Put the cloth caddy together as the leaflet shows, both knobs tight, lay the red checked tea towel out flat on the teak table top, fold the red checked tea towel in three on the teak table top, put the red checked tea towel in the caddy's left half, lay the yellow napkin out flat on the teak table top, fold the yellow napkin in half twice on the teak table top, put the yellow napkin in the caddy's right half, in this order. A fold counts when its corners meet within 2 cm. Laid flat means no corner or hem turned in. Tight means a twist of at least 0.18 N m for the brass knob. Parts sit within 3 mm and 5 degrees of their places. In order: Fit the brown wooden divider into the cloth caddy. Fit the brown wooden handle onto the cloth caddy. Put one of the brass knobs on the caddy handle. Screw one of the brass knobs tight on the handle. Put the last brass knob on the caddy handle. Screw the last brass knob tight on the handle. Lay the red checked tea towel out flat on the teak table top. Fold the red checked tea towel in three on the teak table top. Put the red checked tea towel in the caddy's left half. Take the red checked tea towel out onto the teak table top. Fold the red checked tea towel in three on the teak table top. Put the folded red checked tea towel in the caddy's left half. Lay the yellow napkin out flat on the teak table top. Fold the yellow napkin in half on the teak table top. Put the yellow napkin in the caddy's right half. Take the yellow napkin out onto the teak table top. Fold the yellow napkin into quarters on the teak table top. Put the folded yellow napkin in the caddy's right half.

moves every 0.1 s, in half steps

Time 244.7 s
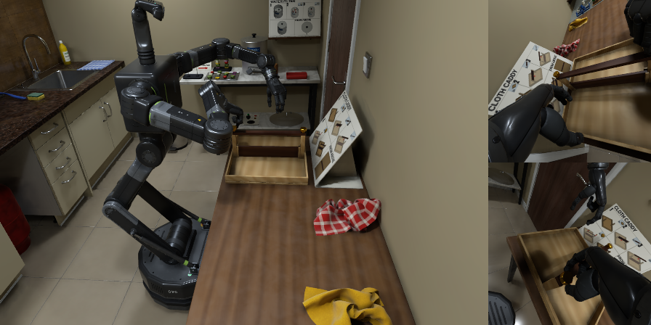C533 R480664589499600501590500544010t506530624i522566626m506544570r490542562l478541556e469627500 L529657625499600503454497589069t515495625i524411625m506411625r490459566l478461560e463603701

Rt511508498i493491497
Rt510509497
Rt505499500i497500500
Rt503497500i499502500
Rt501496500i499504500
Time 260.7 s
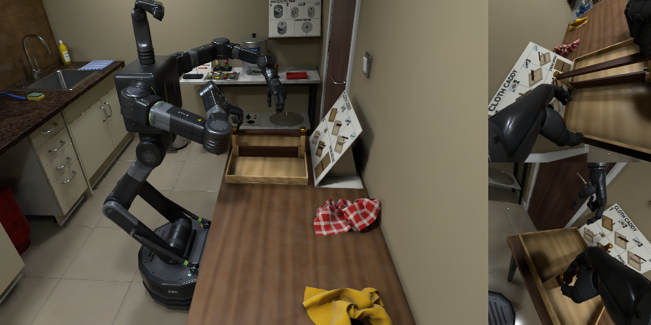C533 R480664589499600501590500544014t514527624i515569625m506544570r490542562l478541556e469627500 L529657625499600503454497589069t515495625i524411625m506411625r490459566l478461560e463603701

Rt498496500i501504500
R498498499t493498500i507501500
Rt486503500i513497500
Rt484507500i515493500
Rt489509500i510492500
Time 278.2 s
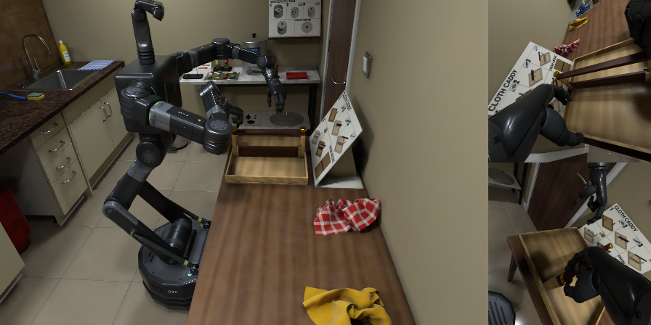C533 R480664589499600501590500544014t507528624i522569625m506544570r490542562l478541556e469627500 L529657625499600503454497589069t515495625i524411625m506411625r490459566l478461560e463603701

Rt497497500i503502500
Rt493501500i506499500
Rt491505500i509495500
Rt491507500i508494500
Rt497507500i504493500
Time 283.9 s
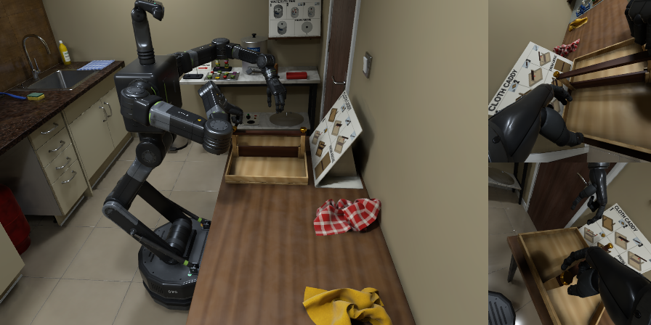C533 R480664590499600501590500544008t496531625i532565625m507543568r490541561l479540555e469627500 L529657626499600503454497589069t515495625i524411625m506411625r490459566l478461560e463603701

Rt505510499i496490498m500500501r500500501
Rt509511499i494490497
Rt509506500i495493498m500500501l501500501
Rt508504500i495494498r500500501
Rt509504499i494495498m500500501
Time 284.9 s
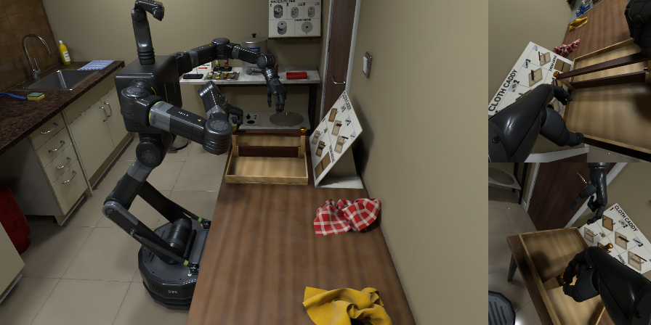C533 R480665589499600501590500544012t511529624i518567625m507543570r490541563l479540556e469628500 L529657625499600503454497589069t515495625i524411625m506411625r490459566l478461560e463603701

Rt509509497
Rt504499500i497501500
Rt503496500i499504500
Rt502495500i499505500
Rt496497500i504503500
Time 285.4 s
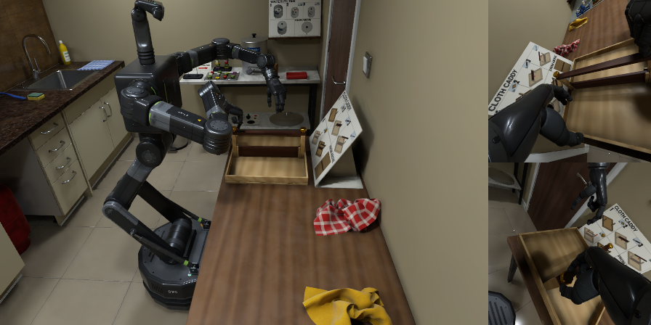C533 R480664590499600501590500544018t516524624i515572625m507543570r491541563l479540556e469628500 L529657626499600503454497589069t515495625i524411625m506411625r490459566l478461560e463603701

Rt487501500i511499500
Rt482506500i516494500
Rt484509500i514492500
Rt493509500i507492500
Rt503510500i499491499
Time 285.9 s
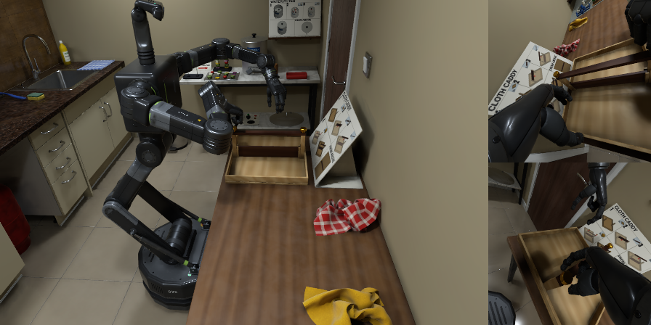C533 R480664589499600501590500544006t496532624i532564626m507543570r490541563l479540556e469627500 L529657625499600503454497589069t515495625i524411625m506411625r490459566l478461560e463604701

Rt508511500i494489498
Rt510507500
Ri495494498
Rt509504499i495494497
Rt510504498i494495497
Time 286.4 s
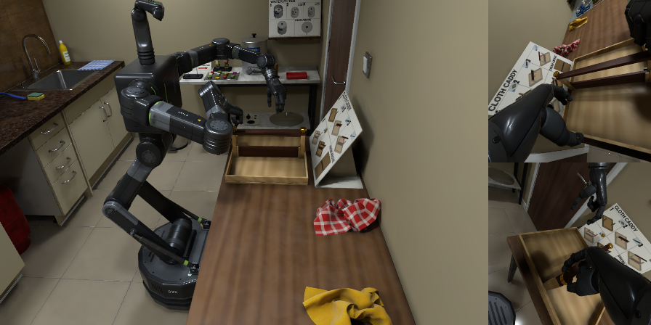C533 R480664590499600501590500544004t501534625i528563625m507543570r491541563l479540556e469628500 L529657625499600503454497589069t515495625i524411625m506411625r490459566l478461560e463604701

Rt511504498i493495497
Rt512505498i492494498
Rt512507498i492493498
Rt511508498i493492498
Rt510509498
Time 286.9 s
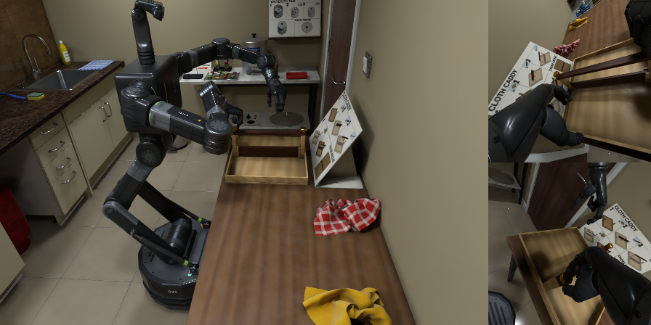C533 R480665589499600501590500544012t512529625i516567626m507543570r490541563l479540556e469628500 L529657625499600503454497589069t515495625i524411625m506411625r490459566l478461560e463603701

Rt505499500i497501500
Rt503497499i498503500
Rt502495499i499505500
Rt499497500i502504500
Rt491499500i509501500
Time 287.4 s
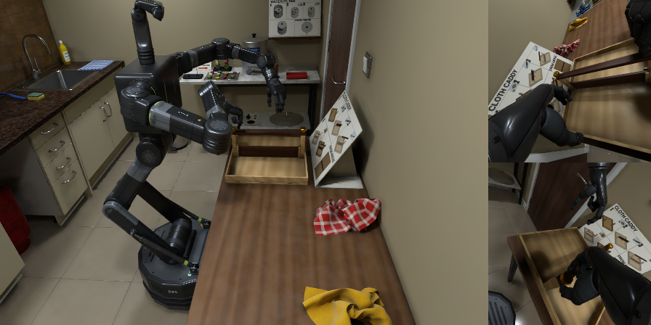C533 R480664590499600501590500544019t515524624i516572626m507543570r491541563l479540556e469627500 L529657626499600503454497589069t515495625i524411625m506411625r490459566l478461560e463603701

Rt484504500i515496500
Rt483508500i516492500
Rt489509500i509491499
Rt499510500i502491499
Rt506511499i495490498
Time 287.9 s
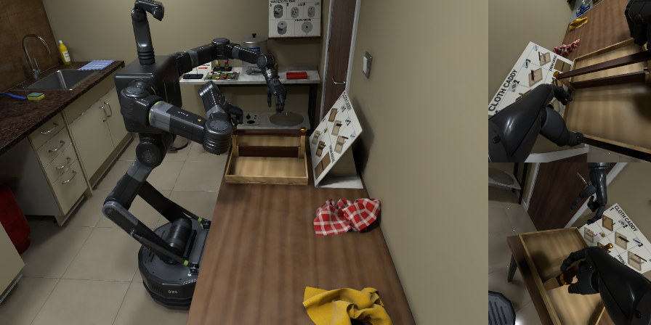C533 R480664589499600501590500544003t498534625i532562625m507543570r491541563l479540556e469627500 L529657625499600503454497589069t515495625i524411625m506411625r490459566l478461560e463604701

Rt509511499i494490498
Rt508505500i495493499
Rt509504500i495494498
Rt510504499i494495497
Rt511504498i493495497
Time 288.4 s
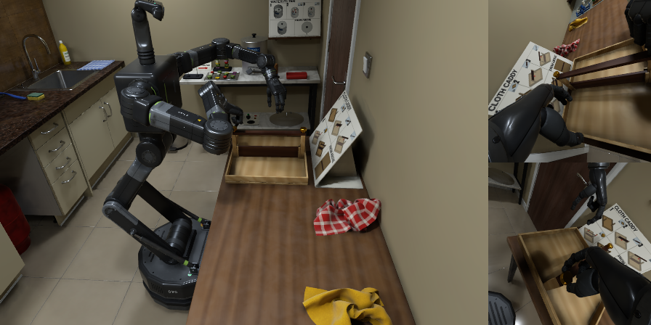C533 R480664590499600501590500544005t502533625i527563625m507543570r491541563l479540556e469628500 L529657626499600503454497589069t515495625i524411625m506411625r490459566l478461560e463603701

Rt511505498i492495497
Rt512506498i492494498
Rt512508498i493493498
Rt511509497i495492498
Rt509510497
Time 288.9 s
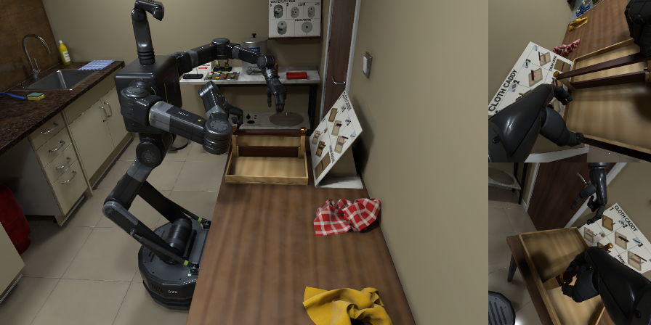C533 R480665589499600501590500544012t513528625i516568625m507543570r490541563l479540556e469628500 L529657625499600503454497589069t515495625i524411625m506411625r490459566l478461560e463603701

Rt504498499i498502500
Rt502496500i498505500
Rt500496500i499505500
R498498499t494498500i505503500
Rt487502500i513498500
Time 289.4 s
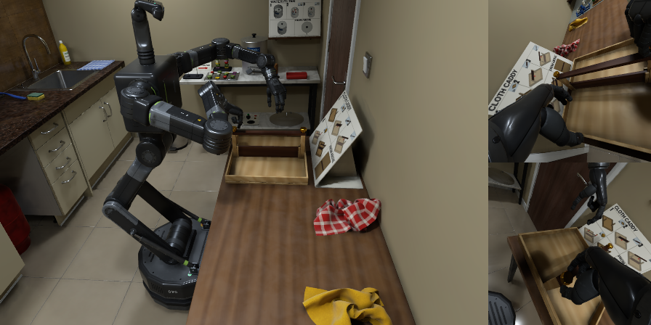C533 R480664590499600501590500544019t512524624i517572625m507543570r491541563l479540556e469628500 L529657626499600503454497589069t515495625i524411625m506411625r490459566l478461560e463603701

Rt483507500i517493500
Rt486509500i513491500
Rt495509500i505491500
Rt503510499i497490498
Rt508511499i494490497
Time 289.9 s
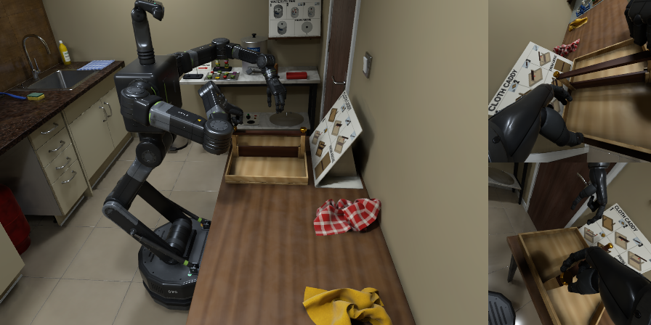C533 R480665590499600501590500544002t499536624i531561625m507543570r490541563l479540556e469628500 L529657625499600503454497589069t515495625i524411625m506411625r490459566l478461560e463604701

Rt509506500i495493498
Ri495494498
Rt509504499i494495498
Rt510504499i493495498
Rt512504498i493495497
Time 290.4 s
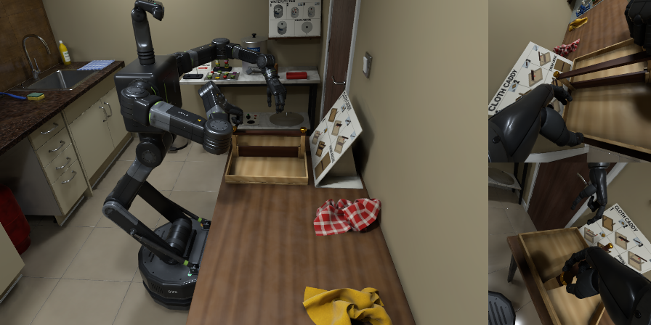C533 R480665590499600501590500544007t503532624i526564626m507543570r490541563l479540556e469628500 L529657626499600503454497589069t515495625i524411625m506411625r490459566l478461560e463603701

Rt512506498i493494498
Rt512507498i493493498
Rt511509497i493492498
Rt510510497
Rt505499500i497501500
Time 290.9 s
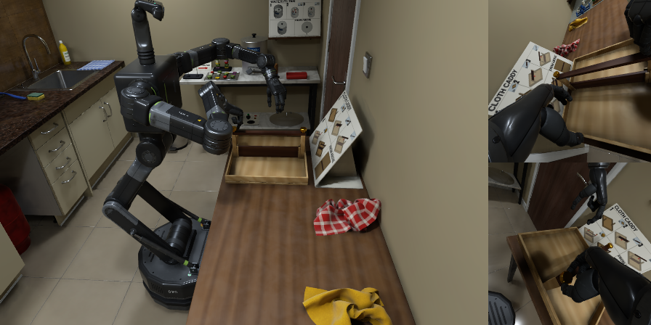C533 R480665589499600501590500544012t514528624i515567625m507543570r491541563l479540556e469628500 L529657625499600503454497589069t515495625i524411625m506411625r490459566l478461560e463603701

Rt503496500i499504500
Rt502495500i500505500
Rt497497500i503504500
Rt489500500i510500500
Rt483505500i515495500
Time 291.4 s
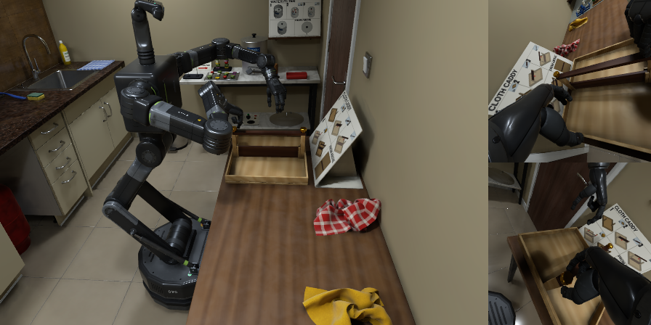C533 R480664590499600501590500544019t509524625i521572626m507543570r491541563l479540556e469628500 L529657626499600503454497589069t515495625i524411625m506411625r490459566l478461560e463604701

Rt483509500i515492500
Rt491510499i508492499
Rt501511499i501491499
Rt508511499i495490498
Rt508509499i494490498
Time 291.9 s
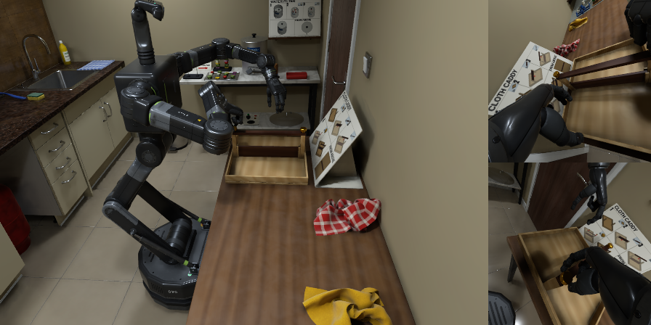C533 R480665589499600501590500544001t499536624i531561625m507543570r491541563l479540556e469628500 L529657625499600503454497589069t515495625i524411625m506411625r490459566l478461560e463604701

Rt508505500i495494498
Rt509504500i495494498
Rt510504500i494495498
Rt511504499i493495498
Rt512505498i492495497
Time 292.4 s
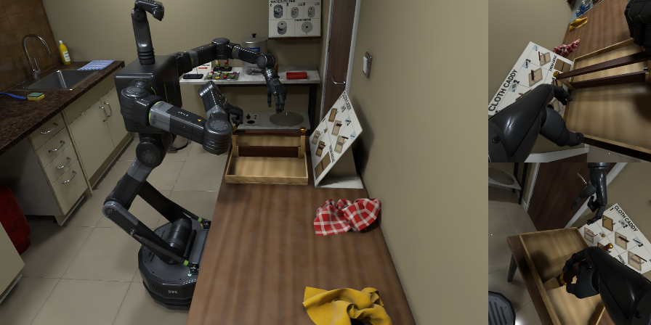C533 R480664590499600501590500544007t503532624i525565626m507543570r491541563l479540556e469628500 L529657626499600503454497589069t515495625i524411625m506411625r490459566l478461560e463603701

Rt513506497i492494497
Rt513507497i493493497
R496498498t511509497i495492498
hold
Rt504497500i498503500
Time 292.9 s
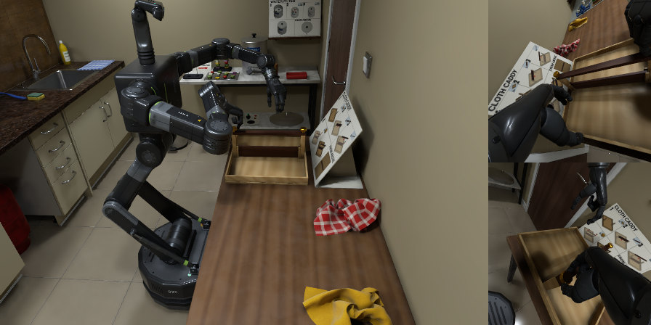C533 R480665589499600501590500544012t514529624i515568625m507543570r491541563l479540556e469628500 L529657625499600503454497589069t515495625i524411625m506411625r490459566l478461560e463603701

Rt502495500i499505500
Rt500495500i501505500
Rt493498500i507502500
Rt485503500i514497500
Rt482508500i516493500
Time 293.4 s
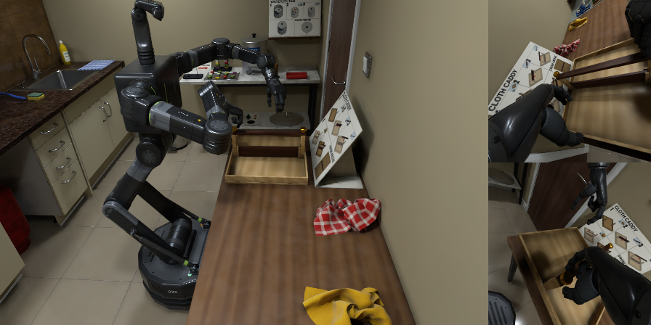C533 R480665590499600501590500544017t505525624i525571625m507543570r490541563l479540556e469628500 L529657626499600503454497589069t515495625i524411625m506411625r490459566l478461560e463603701

Rt488509500i512491500
Rt497510500i503491500
Rt505510500i496490499
Rt508511499i493490497
Rt509506500i495493498
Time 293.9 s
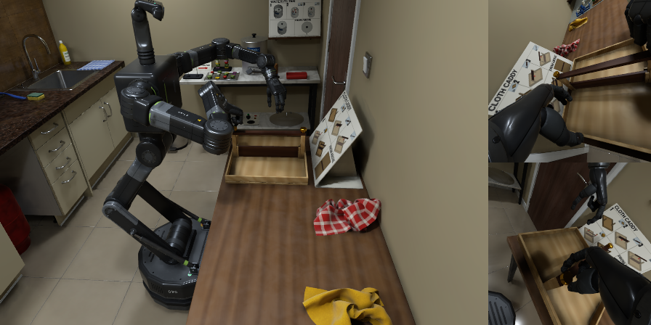C533 R480665590499600501590500544001t499536624i530561625m507543570r490541563l479540556e469628500 L529657626499600503454497589069t515495625i524411625m506411625r490459566l478461560e463604701

Rt508504500i495494498
Rt510504499i495494498
Rt511504499i494495498
Rt512505498i493494497
Rt512506498i492494497
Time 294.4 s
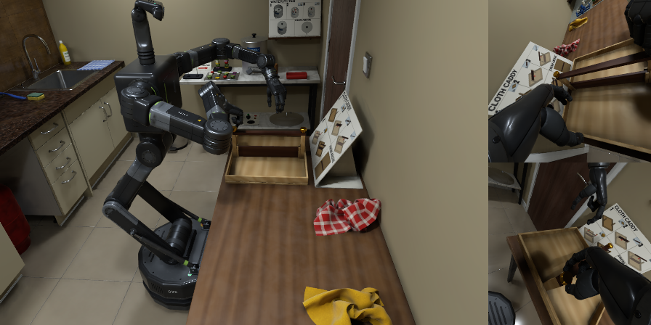C533 R480665589499600501590500544009t506531624i524565626m507543570r491541563l479540556e469628500 L529657625499600503454497589069t515495625i524411625m506411625r490459566l478461560e463603701

Rt512507497i492493497
Rt511508497i493492497
Rt509509497i496491498
Rt505498500i498502500
Rt502496500i499505500
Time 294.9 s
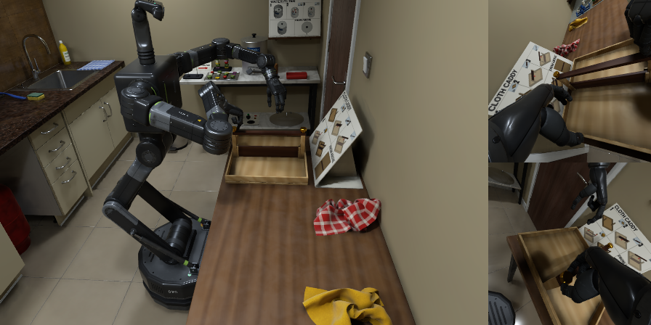C533 R480665589499600501590500544014t515527624i515569625m507543570r491541563l479540556e469628500 L529657625499600503454497589069t515495625i524411625m506411625r490459566l478461560e463603701

Rt501495500
Rt496497500i504503500
Rt488501500i512499500
Rt483506500i517494500
Rt484509500i514492500
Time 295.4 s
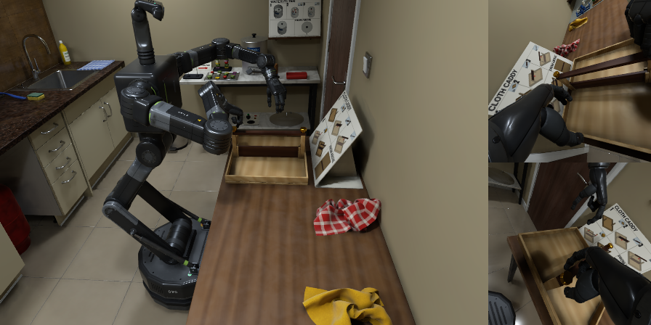C533 R480665589499600501590500544014t502527625i529569625m507543570r491541563l479540556e469628500 L529657626499600503454497589069t515495625i524411625m506411625r490459566l478461560e463603701

Rt493509500i506491500
Rt502510500i498491499
Rt508511499i494489498
Rt509507500
Ri495493498
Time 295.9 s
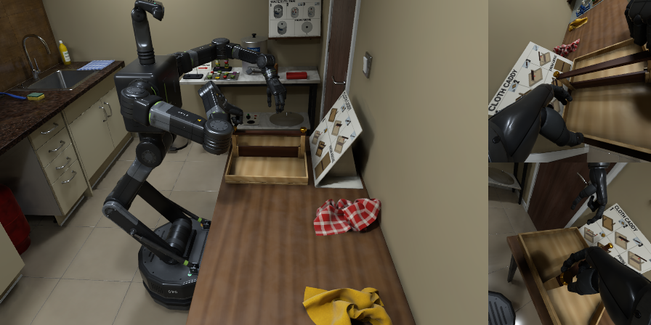C533 R480665590499600501590500544002t500535624i530561625m507543570r491541563l479540556e469628500 L529657626499600503454497589069t515495625i524411625m506411625r490459566l478461560e463604701

Rt509504500i495494498
Rt510504499i494495498
Rt512504498i493495497
Rt512505497i492494497
Rt512507497i492493497
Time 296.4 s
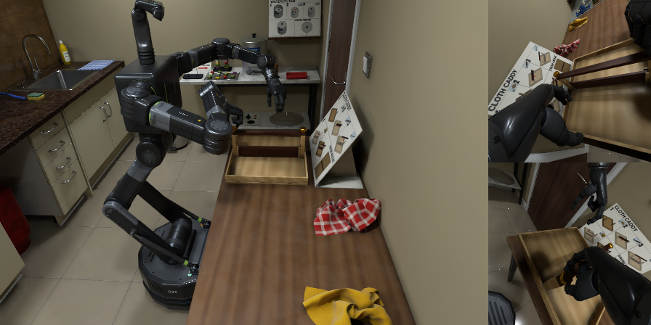C533 R480665589499600501590500544010t507530624i522566625m507543570r490541563l479540556e469628500 L529657625499600503454497589069t515495625i524411625m506411625r490459566l478461560e463603701

Rt511508498i493492498
Rt510509498
Rt506499500i497501500
Rt503497500i498503500
Rt502495500i498505500
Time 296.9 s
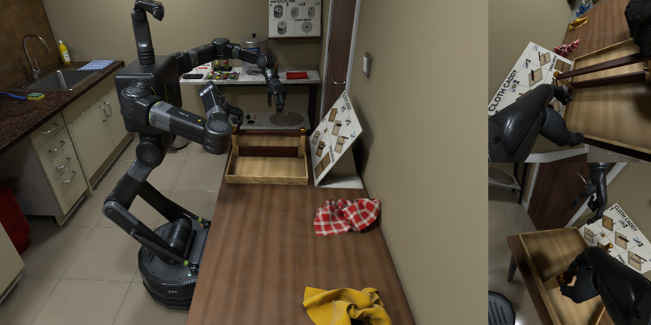C533 R480665589499600501590500544016t515526625i515570626m507543570r490541563l479540556e469628500 L529657625499600503454497589069t515495625i524411625m506411625r490459566l478461560e463603701

Rt498496500i501504500
Rt491499500i508501500
Rt484504500i515496500
Rt483509500i516492500
Rt489510499i510491499
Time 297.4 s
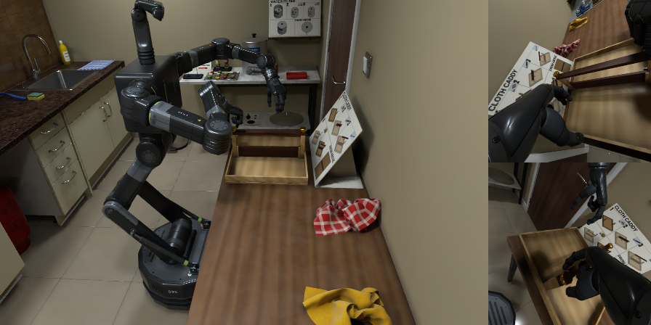C533 R480665589499600501590500544012t498529625i531567626m507543570r490541563l479540556e469628500 L529657625499600503454497589069t515495625i524411625m506411625r490459566l478461560e463604701

Rt499510499i502491499
Rt507511499i496490498
Rt509510500i494490498
Rt508505500i495493498
Rt509504500i495494498
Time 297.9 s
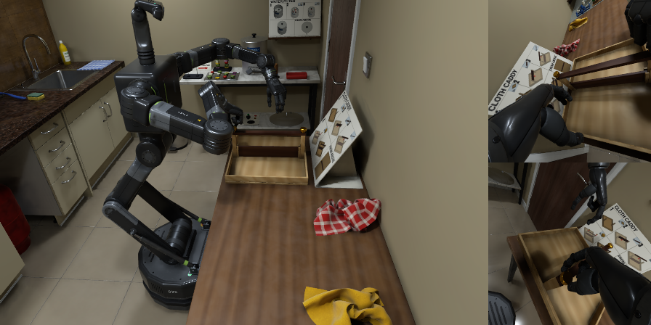C533 R480665589499600501590500544002t500536624i530561625m507543570r491541563l479540556e469628500 L529657626499600503454497589069t515495625i524411625m506411625r490459566l478461560e463603701

Rt510504499i494495498
Rt511504499i493495498
Rt512504498i492495497
Rt513505498i492494497
Rt513507498i493493498
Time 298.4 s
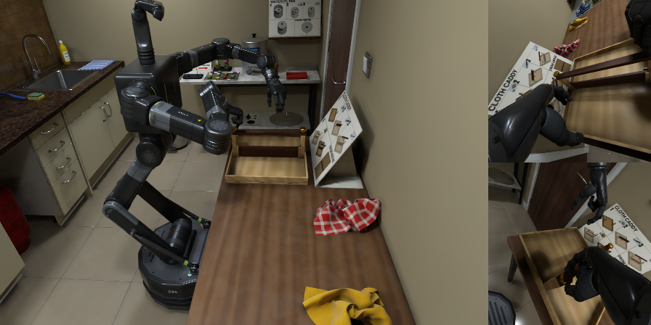C533 R480665590499600501590500544010t507530624i521566625m507543570r491541563l479540556e469628500 L529657626499600503454497589069t515495625i524411625m506411625r490459566l478461560e463604701

Rt512508498i494492498
Rt511509498
Rt507507498i498493498
Rt505500499i499500499
Rt505495500i499505500
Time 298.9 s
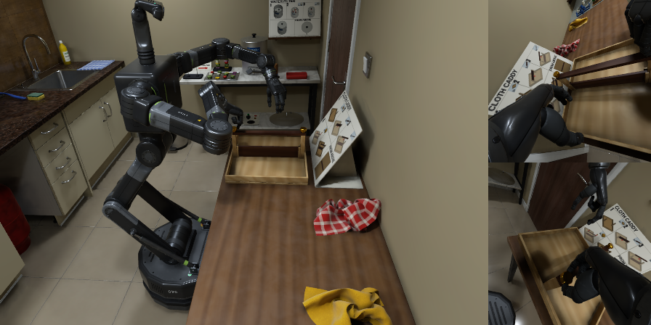C533 R480665589499600501590500545014t513527624i515569625m507543570r491541563l479540556e469628500 L529657626499600503454497589069t515495625i524411625m506411625r490459566l478461560e463603701

hold
Rt501497500
hold
Rt498499500
Rt501500500
Rt500499500m500500502r500500501
Rt500499500i501499500r500500502l500500502
Ri500499500m500500502
Rt499498500i501500500
Rt499493501i501505501m499498507
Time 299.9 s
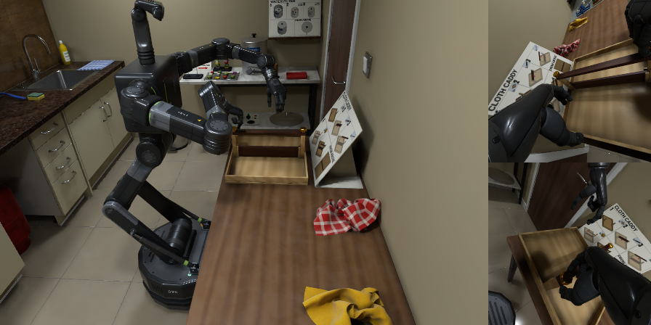C533 R480665589499600501590500544021t515522624i515572625m507543572r491541565l479540558e469628500 L529657625499600503454497589069t515495625i524411625m506411625r490459566l478461560e463604701

Rt499482502i502518502m498508530r500500501
Rt500477501i504529500m498535548l500499501
Rt501476499i505527497m500558543
Ri506515497m501555523r500500501
Rt500489497i505506498m501544509
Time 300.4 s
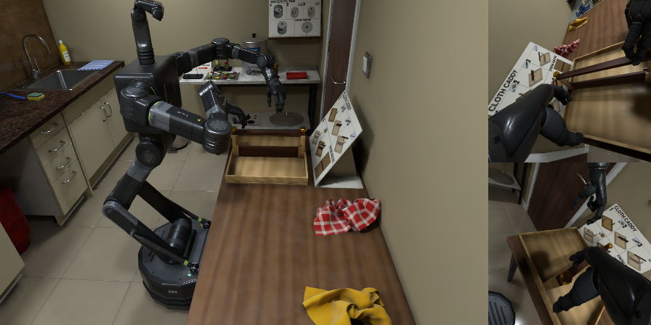C533 R480664589499600501590500544093t515492624i522602626m505598626r491541566l479539559e469627500 L529657625499600503454497589069t515495625i524411625m506411625r490459566l478461560e463603701

Rm501517500
Rm501504500
Rm501500500
Rt500499500
hold
Rt500502501i500502500m500498500
R498498499501496498500t500502501
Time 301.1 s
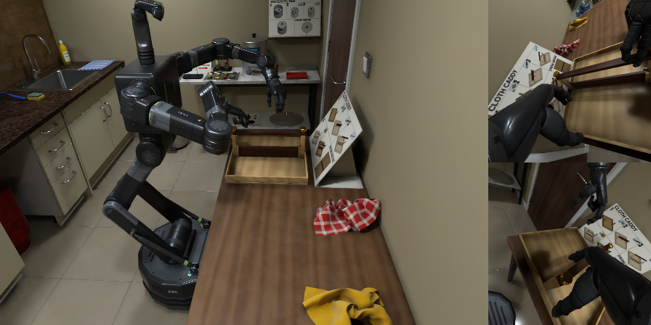C533 R480665589499600501590500544096t515488623i524603625m507606625r491541566l479539559e469628500 L529657625499600503454497589069t515495625i524411625m506411625r490459566l478461560e463603701

R498498499501492498500t500506501i500499500m500497500
R496500498498488499500t500505501i500496500m500495500
R496498498500484500500t500506502i500497501m500498501
R499498497500480500500t500502500i500498500m500498500
R499498497500478500500t500505500i500493500m500494500
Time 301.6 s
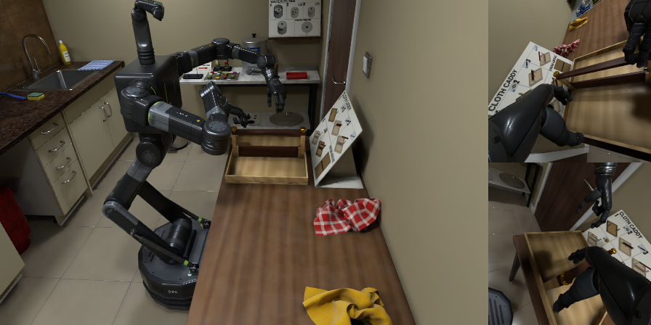C533 R480665590499600501584500554091t515495625i524600626m506602626r491541566l479539559e468627497 L529657626499600503454497589069t515495625i524411625m506411625r490459566l478461560e463603701

R498498499500476500500t500508500i500489500m500489500
R496498498501476498500i500489500m500488500
R496498498500476500500t500507499i500489500m500488500
R498498499500478500500t500508499i500490500m500488500
R498496499500480500500t500509500i500491500m500489500
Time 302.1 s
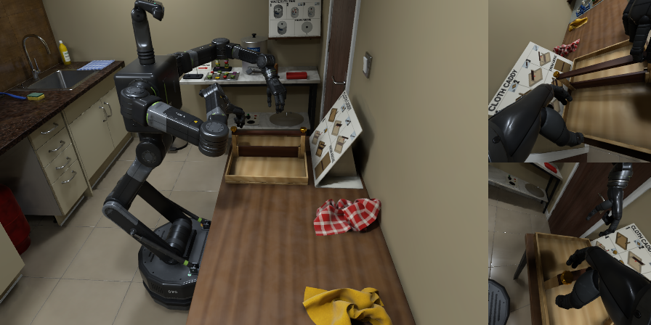C533 R480665590499600500571500570063t515506625i524583626m506584625r491541566l479539559e466626493 L529657625499600503454497589069t515495625i524411625m506411625r490459566l478461560e463604701

R498498499501482498500t500510500i500495500m500495500
R499498497501484498500t500509500i500495500m500495500
R498498499500488500500t500502500i500498500
R498498499t500505499i500494499m500494499r500500498l500500498
Rt500502500i500499500m500499500r499500500l500500501
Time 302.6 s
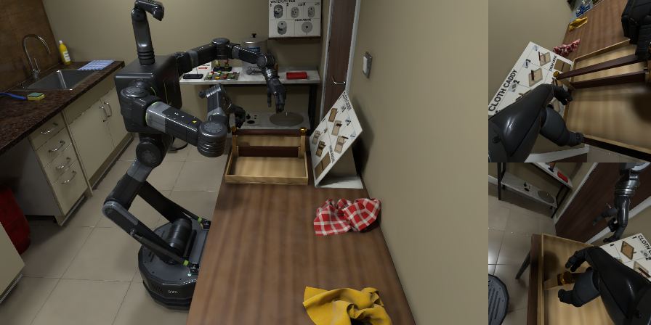C533 R480665590500600500563500578045t515516625i524576626m506575625r491541566l479539559e466625492 L529657625499600503454497589069t515495625i524411625m506411625r490459566l478461560e463604701

Rt500505499i500497499m500498499l500499500
Rt500501500i500501500m500501500l500500501
Ri500501500
Rt500498500
R497498496
Rt500499500
hold
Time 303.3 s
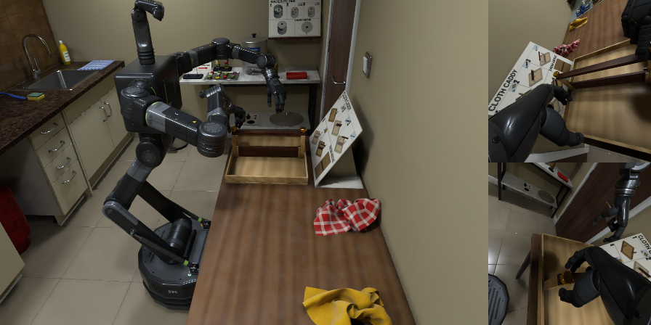C533 R480665590500600500563500578042t515518624i524575625m506575625r490541566l479539559e466625491 L529657625499600503454497589069t515495625i524411625m506411625r490459566l478461560e463604701

hold
Rt500501500i500499500m500499500
Rt500507500i500497500m500497500r500500499
Rt500502500i500498500m500498500r501500500
Rt500504500i500498500m500498500
Rt501511498i499494499m500494499r500500498l500500498
Rt500501500i500499500m500499500r500499500l500499500
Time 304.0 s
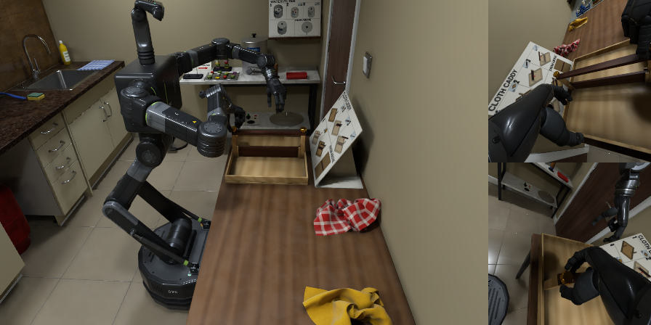C533 R480665590500600500563500578028t515527623i523570625m506570625r490541565l479539558e466625491 L529657625499600503454497589069t515495625i524411625m506411625r490459566l478461560e463604701

Rt500508498i500496499m500496499r500500499l500500499
Rt500496501i501498501m500497501r500500501l500500501
Rr500500501
Rt500496501i500497501m500497501
R496500498i500494500m500502500
Ri500496500
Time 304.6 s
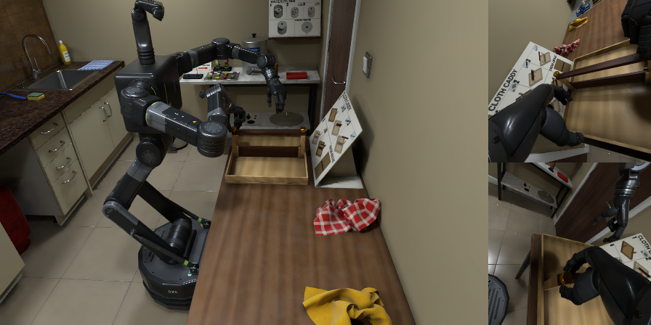C533 R480665590500600500563500578029t515523624i524566626m506568625r490540566l478539559e466625491 L529657626499600503454497589069t515495625i524411625m506411625r490459566l478461560e463604701

Rt501512498i499494498m500494498r500500499l501500499
Rt502523494i498489496m499487496r500500497l501500497
Rt503529490i498485494m499484494
R497498496i498485495r500500497
R497498496500506500500i498484494m500486494r500500497l500500498
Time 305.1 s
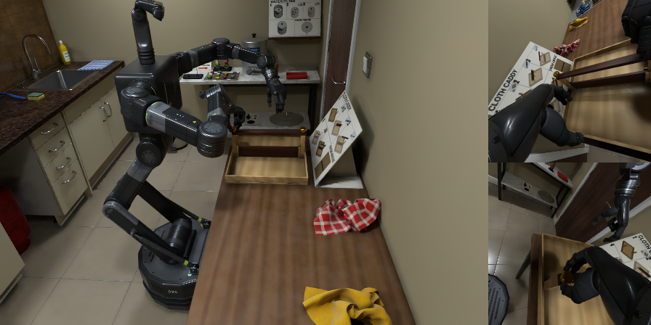C533 R480665590500600500563500578022t516529624i524566625m506565625r490540563l479539556e465625491 L529657626499600503454497589069t515495625i524411625m506411625r490459566l478461560e463603701

R497496496500514500500i497484495l500500498
R497496496500520500500t502526491r500500497l500501498e506498510
R497498496500522500500r500500497l501501498
R497498496501522498500
R498498495501522498500t503526490m499485494r500501498l500501498
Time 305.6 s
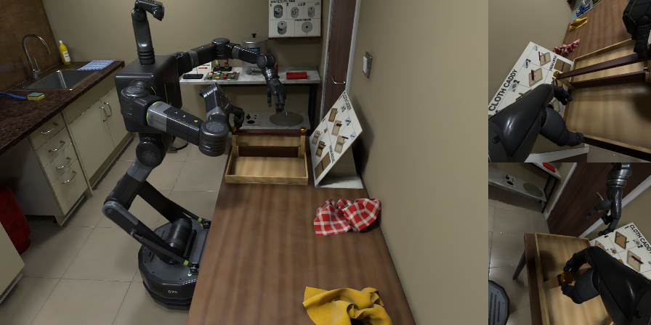C533 R480665590500600501575499566021t513529624i524565625m506566625r491540559l479540553e467626494 L529657626499600503454497589069t515495625i524411625m506411625r490459566l478461560e463603701

R498498495500520500500
R498498495500520500500
R500498496500522500500t506525491r499501499l500501499
R500498496500522500500
R501496494498518499500t508525491
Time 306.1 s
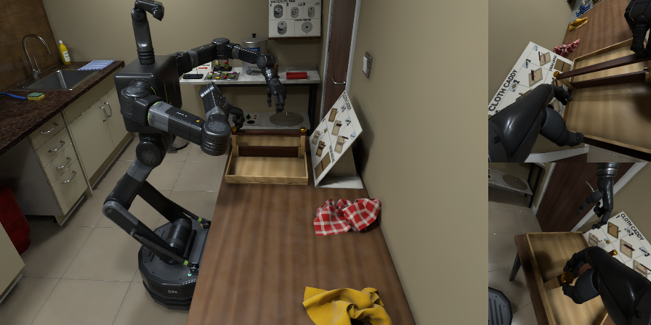C533 R480665590500600501585500553021t512529623i524564625m506566625r490541557l478542551e468627497 L529657626499600503454497589069t515495625i524411625m506411625r490459566l478461560e463603701

R501498494498512499500r500501499l500500499
R501498494500510500500
R498498495500508500500
R498498495500508500500t509526491r500501499
R498498495500508500500
